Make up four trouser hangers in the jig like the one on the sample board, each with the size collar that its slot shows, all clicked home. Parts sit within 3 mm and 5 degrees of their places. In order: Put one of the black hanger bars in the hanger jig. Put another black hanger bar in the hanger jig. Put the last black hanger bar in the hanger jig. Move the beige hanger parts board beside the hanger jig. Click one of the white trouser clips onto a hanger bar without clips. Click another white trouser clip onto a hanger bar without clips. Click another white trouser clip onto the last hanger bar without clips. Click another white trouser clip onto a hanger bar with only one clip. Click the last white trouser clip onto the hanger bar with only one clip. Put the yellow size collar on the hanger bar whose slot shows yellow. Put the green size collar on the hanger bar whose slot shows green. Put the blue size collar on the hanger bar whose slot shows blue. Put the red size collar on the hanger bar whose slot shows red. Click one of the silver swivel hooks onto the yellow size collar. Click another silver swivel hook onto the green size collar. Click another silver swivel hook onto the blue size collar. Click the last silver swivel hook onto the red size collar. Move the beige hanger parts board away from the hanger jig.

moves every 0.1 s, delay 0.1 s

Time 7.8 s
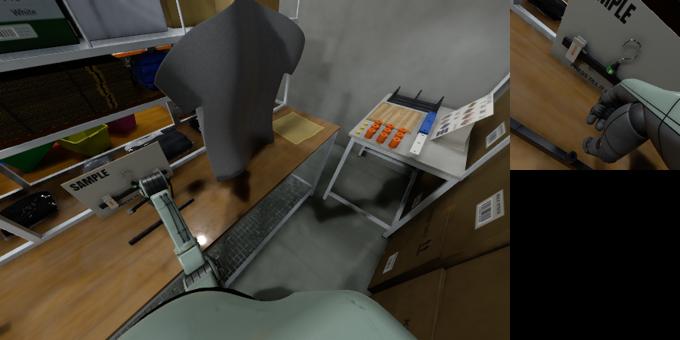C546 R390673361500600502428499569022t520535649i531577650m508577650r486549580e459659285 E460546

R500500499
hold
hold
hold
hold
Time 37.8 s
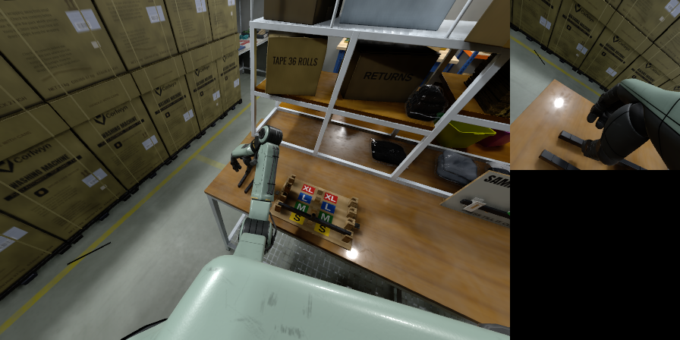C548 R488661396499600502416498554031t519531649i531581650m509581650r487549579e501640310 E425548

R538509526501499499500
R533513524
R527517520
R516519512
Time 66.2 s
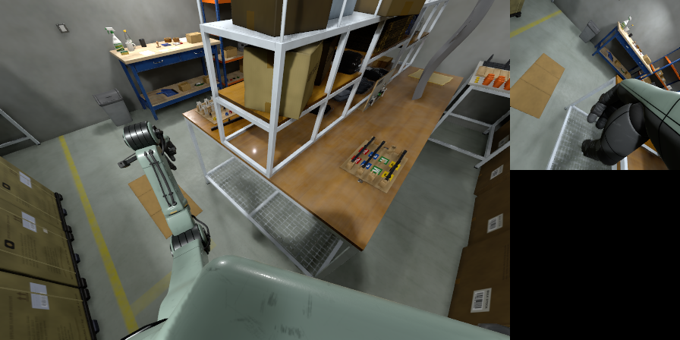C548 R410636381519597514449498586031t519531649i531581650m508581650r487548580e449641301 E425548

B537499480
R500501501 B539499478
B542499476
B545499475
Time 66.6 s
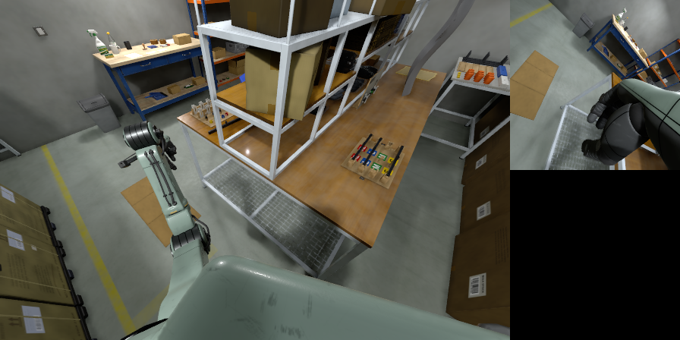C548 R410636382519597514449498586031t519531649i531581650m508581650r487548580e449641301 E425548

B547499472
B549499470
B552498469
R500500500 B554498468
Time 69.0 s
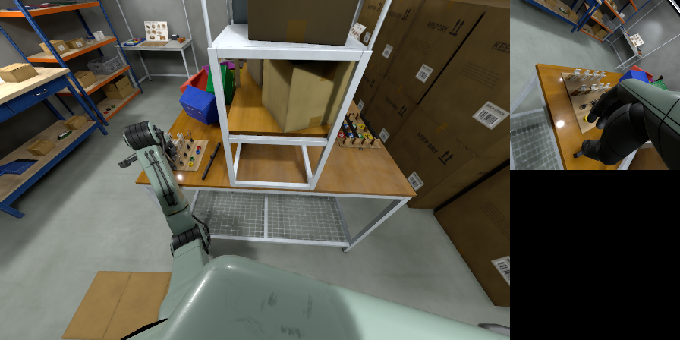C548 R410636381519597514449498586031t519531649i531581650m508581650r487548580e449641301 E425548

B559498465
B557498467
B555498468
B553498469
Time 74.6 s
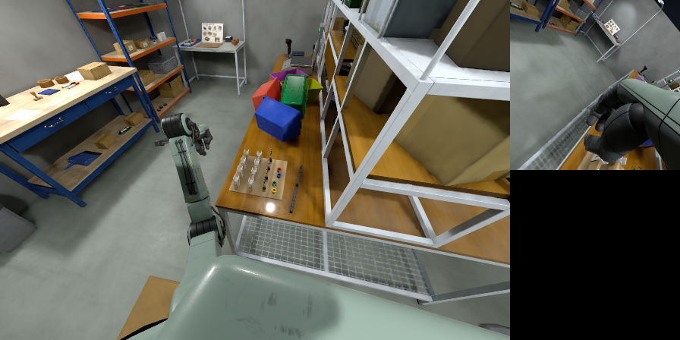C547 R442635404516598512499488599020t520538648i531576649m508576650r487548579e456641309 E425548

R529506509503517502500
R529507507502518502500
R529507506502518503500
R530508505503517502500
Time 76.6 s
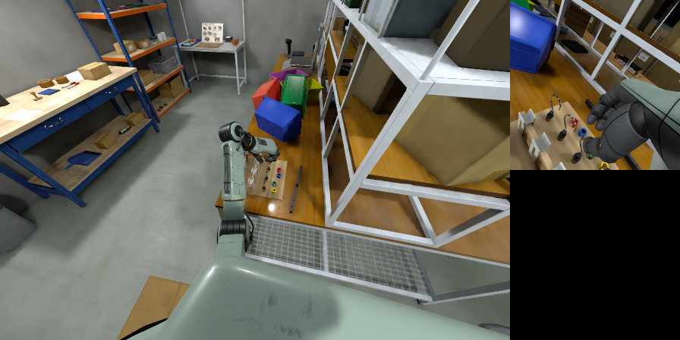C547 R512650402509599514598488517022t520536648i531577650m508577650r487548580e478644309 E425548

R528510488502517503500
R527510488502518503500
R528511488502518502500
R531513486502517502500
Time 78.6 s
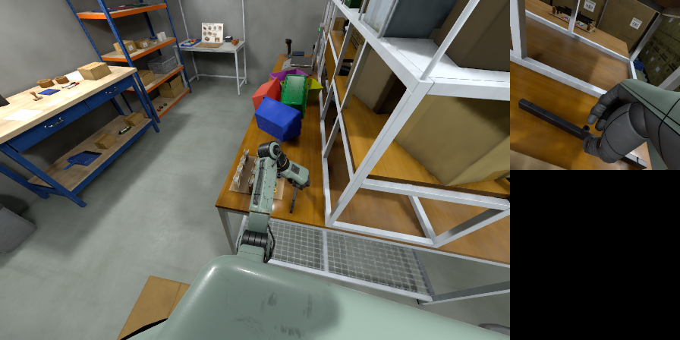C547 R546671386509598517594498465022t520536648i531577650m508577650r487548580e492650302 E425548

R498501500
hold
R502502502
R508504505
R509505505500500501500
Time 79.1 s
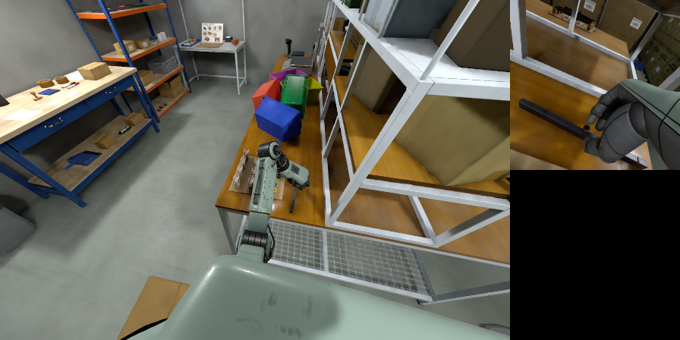C547 R547672386509598517594498465022t520536648i531577650m508577650r487548580e493650303 E425548

hold
hold
hold
R499501500
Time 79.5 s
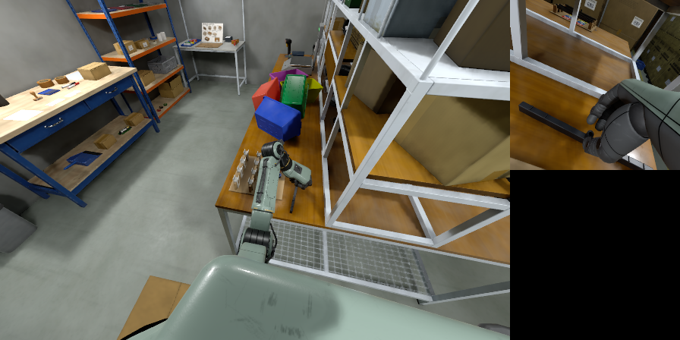C547 R549673387508598517594499465022t520536648i531577650m508577650r487548580e494649303 E425548

R500506500t500503500i500498500m500496499
R501514499t500504500i500496500m500494499
R502520499t500504500m500495500
R501521500t500504500i500496500m500496500
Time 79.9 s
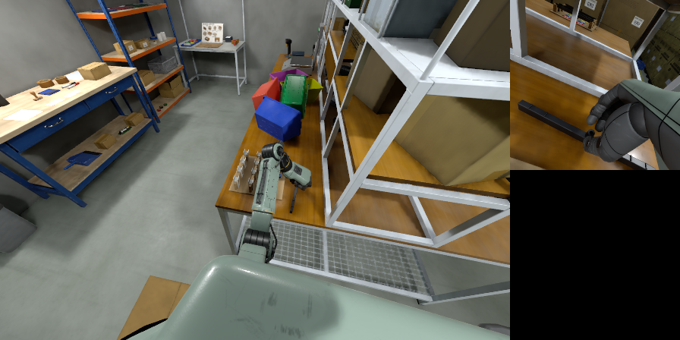C547 R550676387508598517594499465016t520539648i531574650m508572649r487548580e494650301 E425548

R500517500t500504500i500496500m500496500
Rt500504500i500496500m500495500
Rt500499500i500496500m500501500
Ri500496500
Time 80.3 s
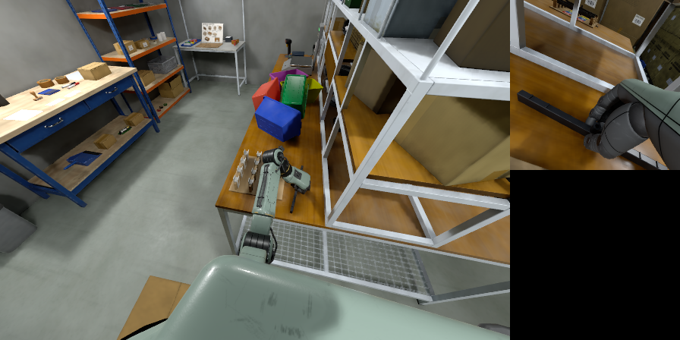C547 R551681387508598517594498465010t520541649i531570650m508569650r487548580e494651301 E425548

R498503501t500505499i500499500m500498500
Rt501513497i499497499m500494499r500500497
Rt502520494i498494497m500491497r500500496
Rt502520493i498492496m499491496
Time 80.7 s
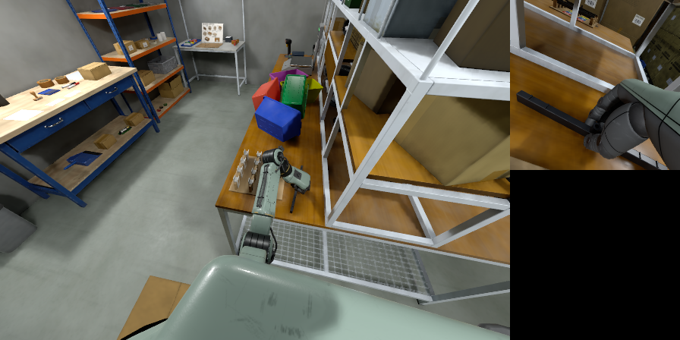C547 R550681387508598517594498465008t520542649i531569650m508569650r487549578e494651301 E425548

Ri499490496m499490496r500500497
R498496501i499490497r500500497
R497485501r500500497
R496470502500499500500t501519494r500501497
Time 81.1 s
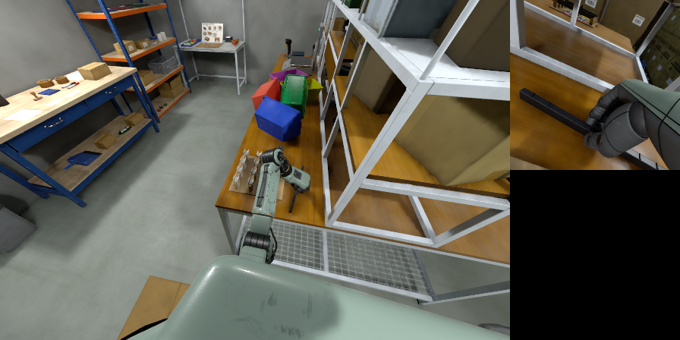C547 R550680387508598517594498465007t520543648i531569650m508568650r487549574e494650301 E425548

R495459501500498500500r500501497
R489455502500494500500
R480456505499489500500r500501497
R472461507499485499500
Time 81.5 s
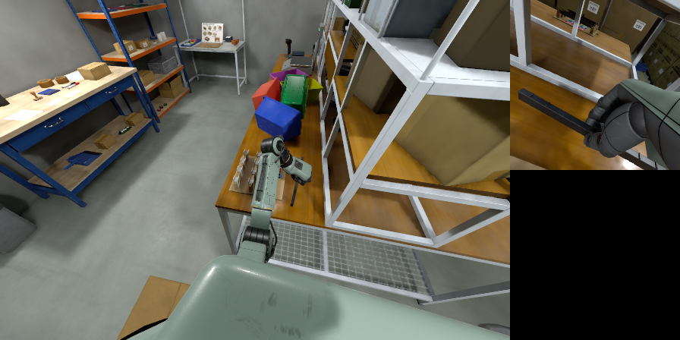C547 R546662388507598518596499472007t520543649i531569650m508568650r487550570e493647306 E425548

R467470509500483500500
R467478508500482500500t501519493r500502498
R469484508500482500500
R470487507499482500500
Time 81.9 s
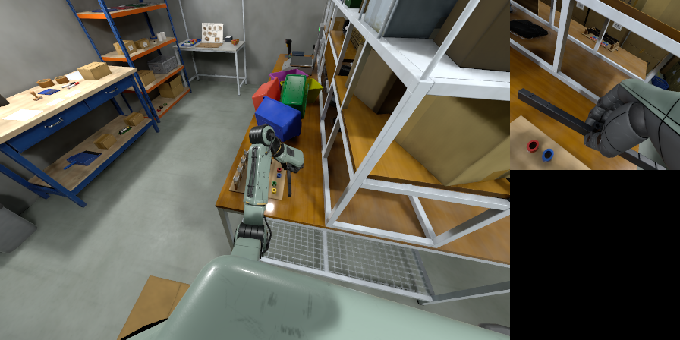C547 R532648392503598519600498498007t520543649i531569650m508568650r486552568e488647307 E425548

R469488504499481500500
R468490503500481501500
R467493504500482501500
R467494504500482500500
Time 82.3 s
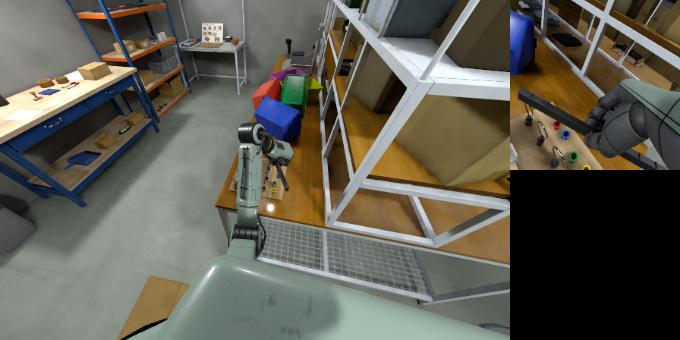C547 R518643393497598518596498527007t520543649i531569650m508568650r486552567e484648306 E425548

R466494503500482500500
R466495502500482501500
R466497501500482501500
R465498501500482501500
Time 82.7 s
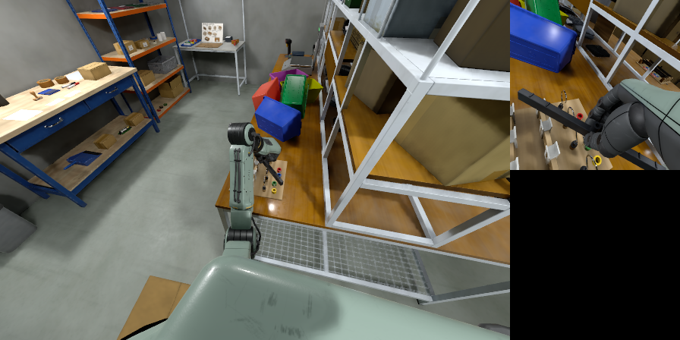C547 R502640394492598516585498553007t520543649i531569650m508568650r486552567e481649305 E425548

R464497502500481501500
R463497501500481500500
R463498499500482500500
R463498498500482501500
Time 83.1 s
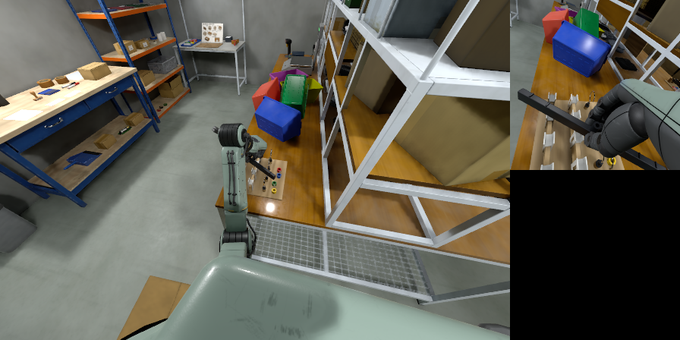C547 R486639394488598513566498575007t520543649i531569650m508568650r486552567e477649304 E425548

R463497497500482501500
R462498495500482501500
R461499492500482501500
R460501489500481501500
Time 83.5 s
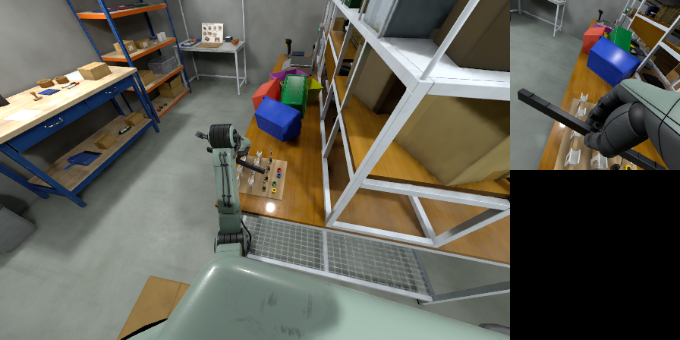C547 R469637392485598509543498590007t520543649i531569650m508568650r486552567e473650303 E425548

R461503487499481500500
R461504487499482500500
R460504489500482501500
R459503488500482501500
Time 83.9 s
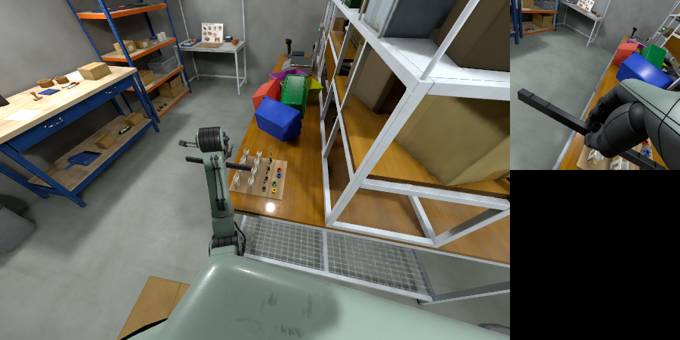C547 R451638386483598504515498599007t520543649i531569650m508568650r486552567e469651301 E425548

R460502485499482501500
R460502482499482501500
R460503479500482501500
R459503477500481501500
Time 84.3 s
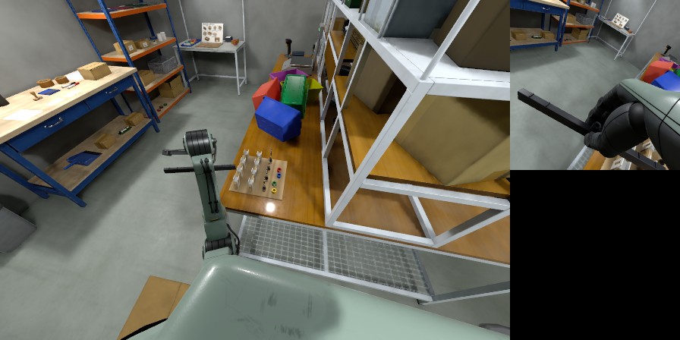C547 R433638377482598499487499599007t520543649i531569650m508568650r486552567e464652299 E425548

R459503476499481500500
R460504476499482500500
R461506476499482501500
R461506474499482501500
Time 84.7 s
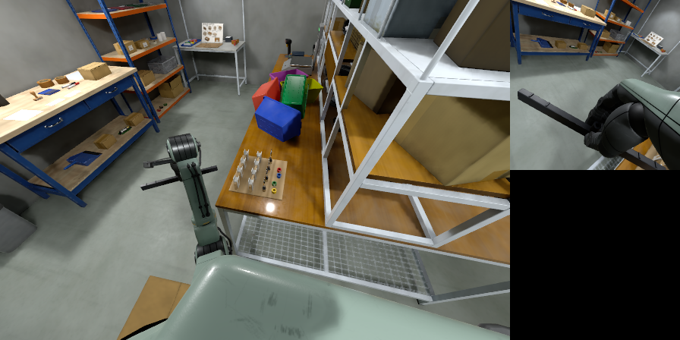C547 R416639366484598494459499591007t520543649i531569650m508568650r486552567e458653296 E425548

R460505471500482501500
R460505468500481501500
R460506465499481500500
R461507463499483500500
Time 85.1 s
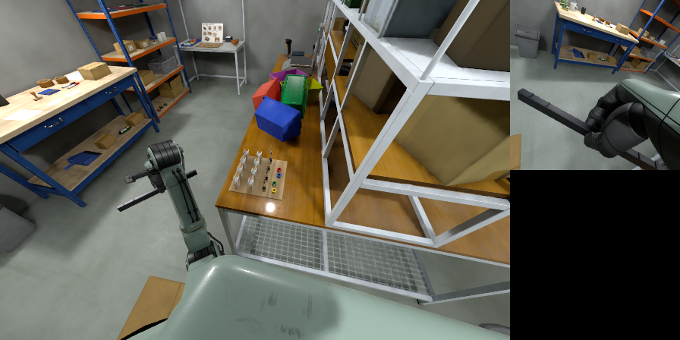C547 R399641352486598489434499576007t520543649i531569650m508568650r486552567e452654292 E425548

R461508461499484501500
R461507460499485501500
R462507461499486500500
R463507461500488500500
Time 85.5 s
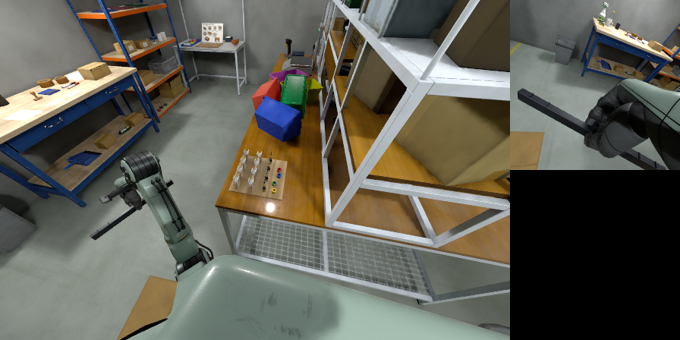C547 R382644334489598486418499557007t520543649i531569650m508568650r486552567e445655285 E425548

R465508459500490501500
R468508457499492501500
R470508457499494501500
R470508457499495501500
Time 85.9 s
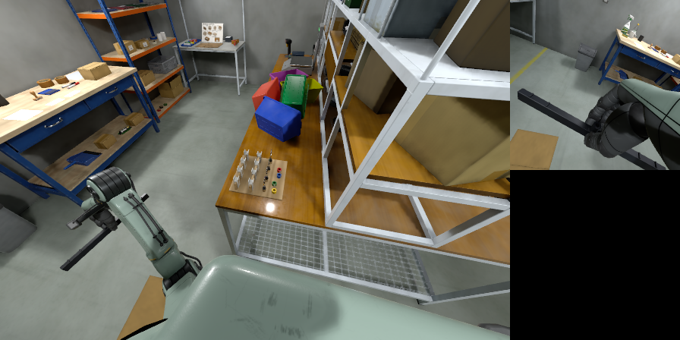C547 R368647315491598484410499545007t520543649i531569650m508568650r486552567e440657276 E425548

R470509458499496500500
R473508461
R478506467
R485504478500499501500
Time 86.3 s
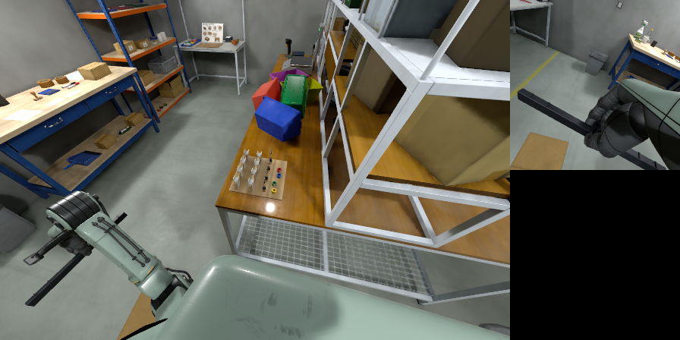C547 R356650296493598483408500540007t520543649i531569650m508568650r486552567e435658268 E425548

R493503491
R498502499
hold
hold
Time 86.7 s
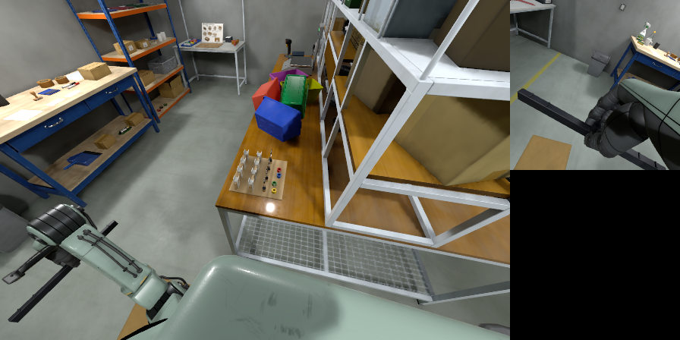C547 R353650292492598483408499540007t520543649i531569650m508568650r486552567e435659266 E425548

R499501501 B499500501
B496500501
B491500501
B487500502
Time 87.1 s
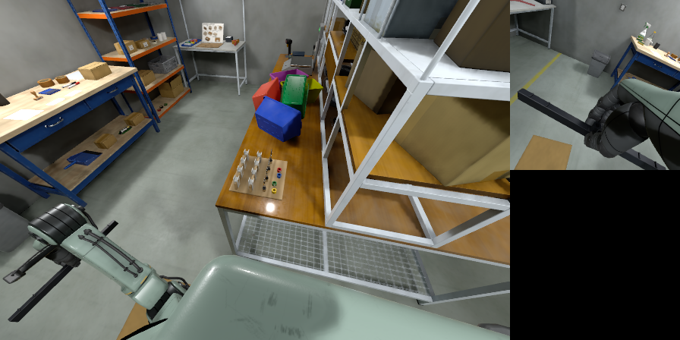C547 R354650292492598483408499540007t520543649i531569650m508568650r486552567e436659266 E425548

B482500502
B478500503
R499501501500501500500 B474500503
B470500503
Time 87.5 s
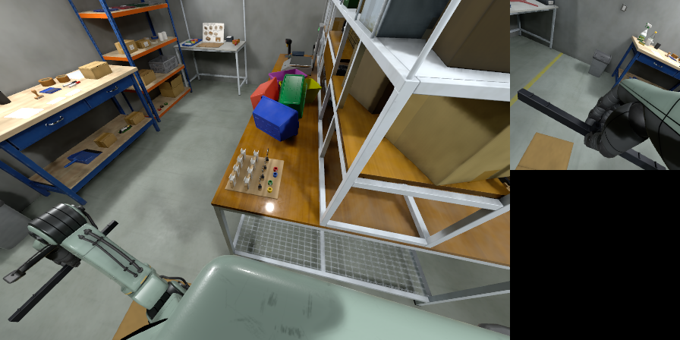C547 R354650292492598483408499540007t520543649i531569650m508568650r486552567e437659266 E425548

R499501500 B465500504
Rt502518494i498490496m499490495 B462500505
B458500506
B455500507
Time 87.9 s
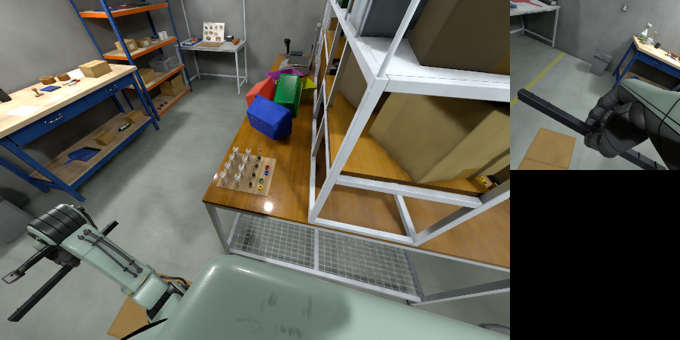C547 R353650292492598483408499540007t520543649i531569650m508568650r486552567e438659265 E425548

B452500508
B449500508
B446500508
B443499509
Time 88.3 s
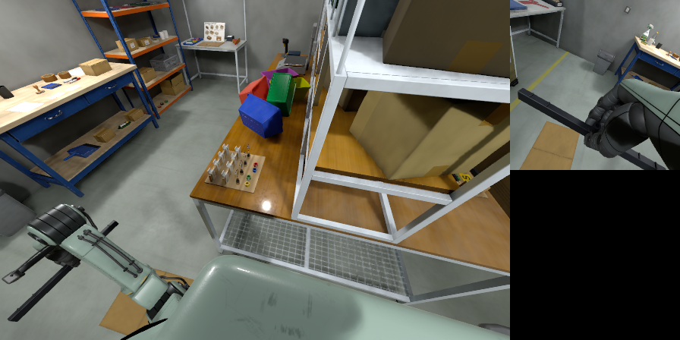C547 R354650292492598483408499540007t520543649i531569650m508568650r486552567e439659265 E425548

B442499510
B440499508
B437500507
B436500508
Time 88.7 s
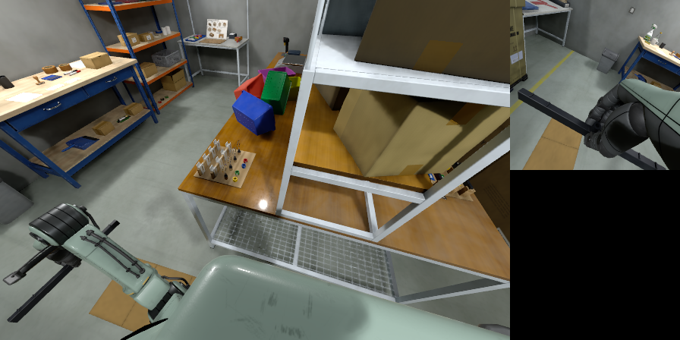C548 R358650291492598484409499540007t520543649i531569650m508568650r486552567e444659264 E425548

B436499511
B436499511
B435499508
B434499509
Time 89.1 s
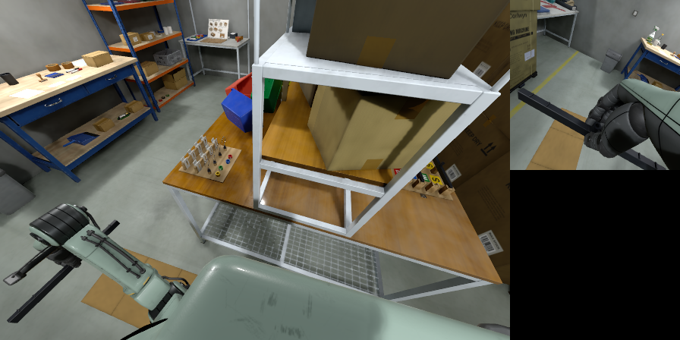C548 R358650291492598483409499540007t520543649i531569650m508568650r486552567e445658264 E425548

B434499509
B435500508
B437500508
B438499511
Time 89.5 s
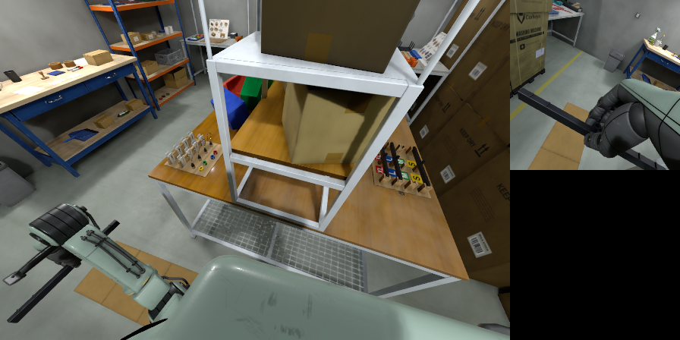C548 R358650291492598483409499540007t520543649i531569650m508568650r486552567e444659264 E425548

B439499511
B441500508
B444500507
B446499509
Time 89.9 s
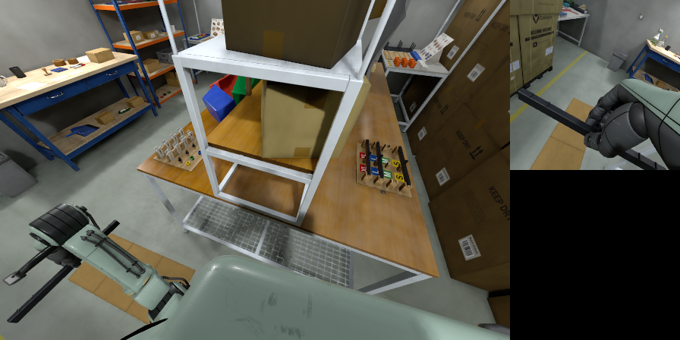C548 R358650291492598483409499540007t520543649i531569650m508568650r486552567e443659264 E425548

B448499508
B451500506
B454500505
B457500507
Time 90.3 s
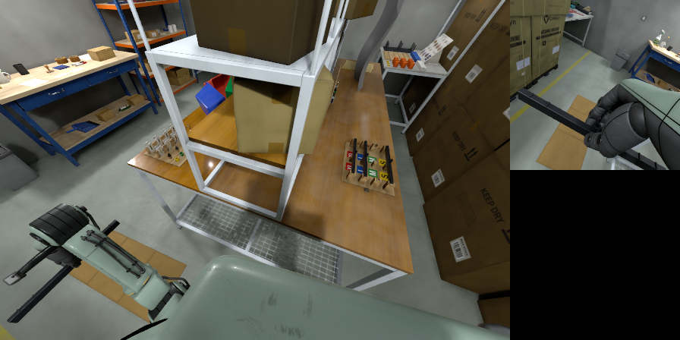C548 R358650291492598483409499540007t520543649i531569650m508568650r486552567e443659264 E425548

B461500507
B465500506
B469500505
B472500504
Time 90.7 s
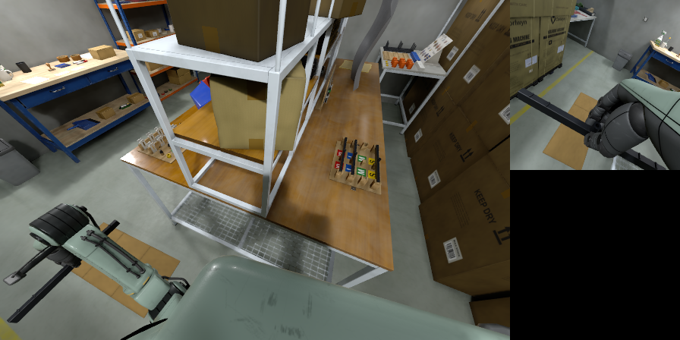C548 R358650291492598483409499540007t520543649i531569650m508568650r486552567e442659265 E425548

B477500503
B481500503
B486500503
B490500502
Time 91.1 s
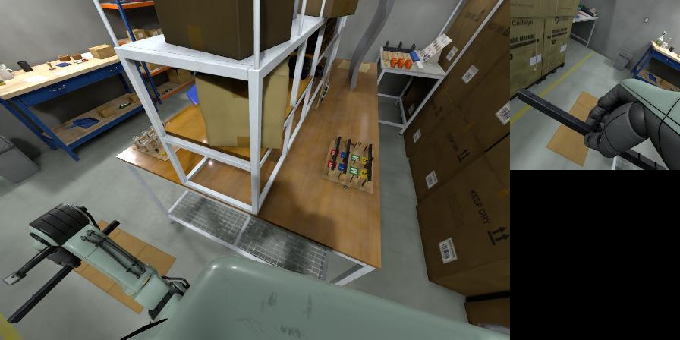C548 R358650291492598483409499540007t520543649i531569650m508568650r486552567e441659265 E425548

B495500501
B498500501
B497500501
B492500501
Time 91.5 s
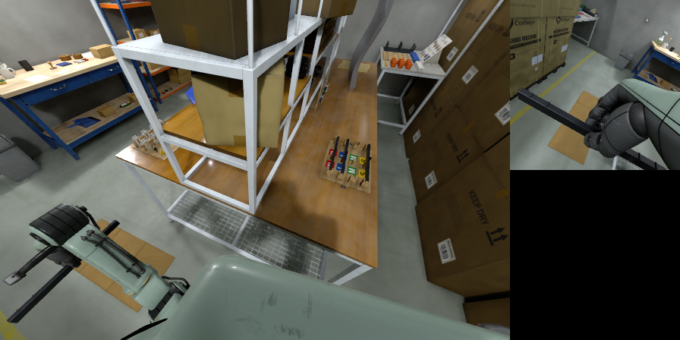C548 R358650291492598483409499540007t520543649i531569650m508568650r486552567e441659265 E425548

B488500502
B484500503
B479500503
B475500504
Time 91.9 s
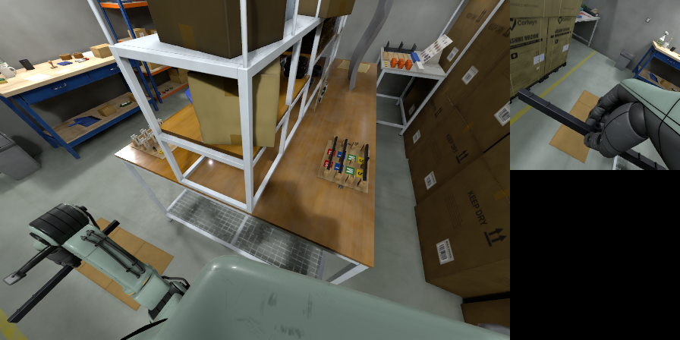C548 R358650291492598483408499540007t520543649i531569650m508568650r486552567e442658264 E425548

B471500505
B467500505
B464500505
B461500507
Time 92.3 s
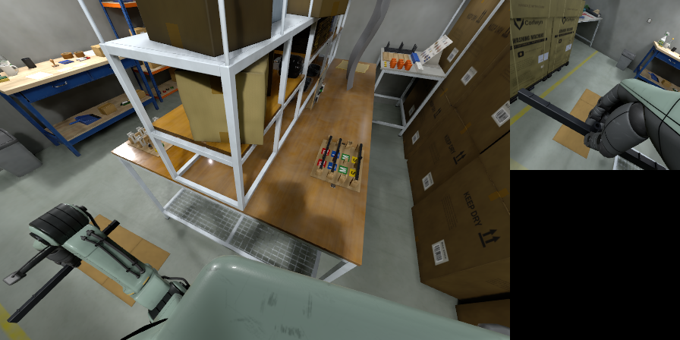C548 R358650291492598483409499540007t520543649i531569650m508568650r486552567e443658264 E425548

B457500508
B453499508
B450499508
B448500507
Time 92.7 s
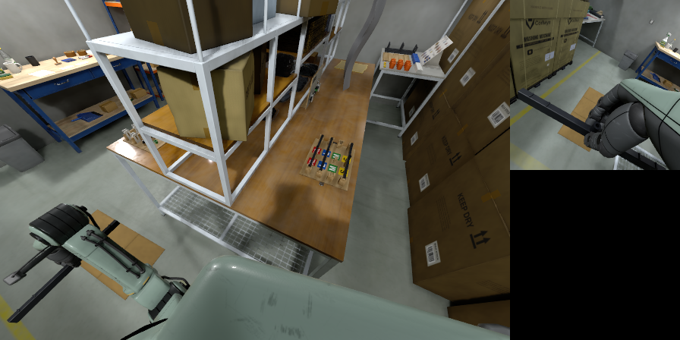C548 R358650291492598483408499540007t520543649i531569650m508568650r486552567e444658264 E425548

B445500507
Rt501518494 B443499510
B441499510
B439499508
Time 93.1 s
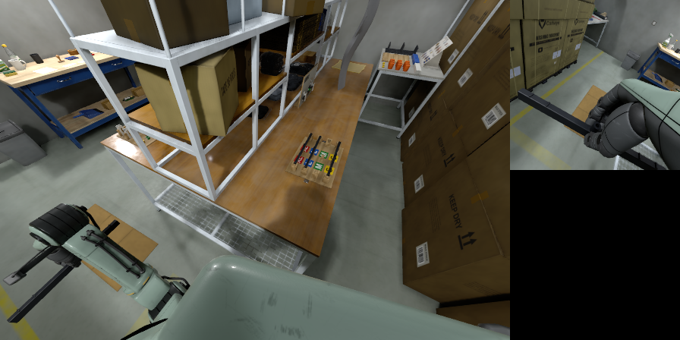C548 R358650291492598483408499540007t520543649i531568650m508568650r486552567e444658264 E425548

B438499509
B437499510
B435499509
B434499509
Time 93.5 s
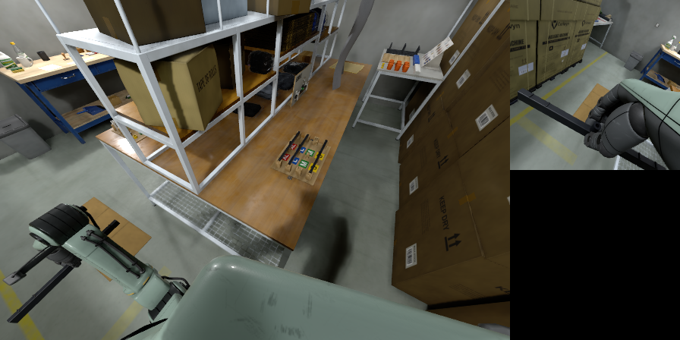C548 R358650291492598483409499540007t520543649i531568650m508568650r486552567e445659264 E425548

B435499510
B435499510
B435500509
B435500509
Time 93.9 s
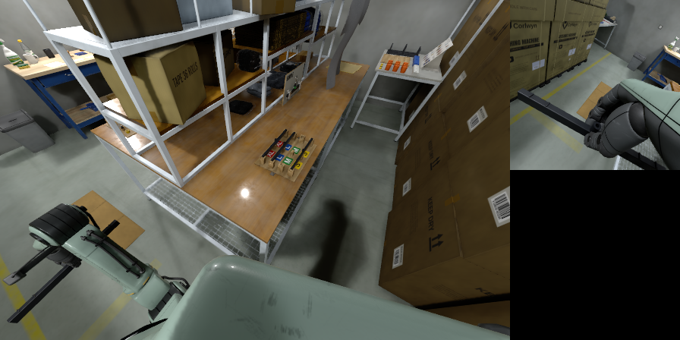C548 R358650291492598483409499540007t520543649i531568650m508568650r486552567e444659264 E425548

B436499512
B437499512
B438500509
B439500508
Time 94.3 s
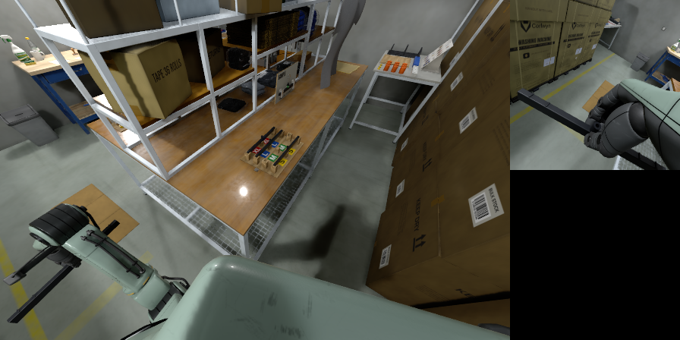C548 R358650291492598483409499540007t520543649i531568650m508568650r486552567e444659264 E425548

B442499510
B444499510
B446500508
B449500507
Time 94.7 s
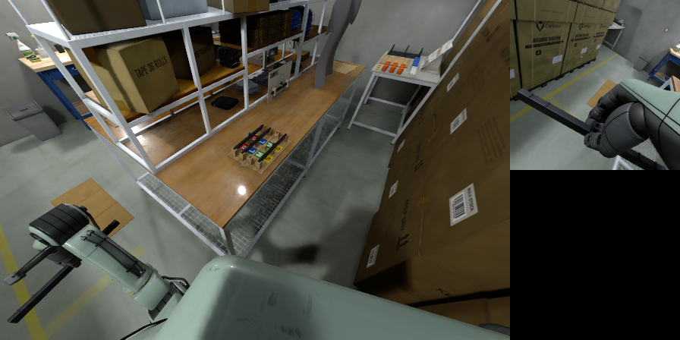C548 R358650291492598483409499540007t520543649i531568650m508568650r486552567e444659264 E425548

B452500509
B455500508
B458500507
B461500507
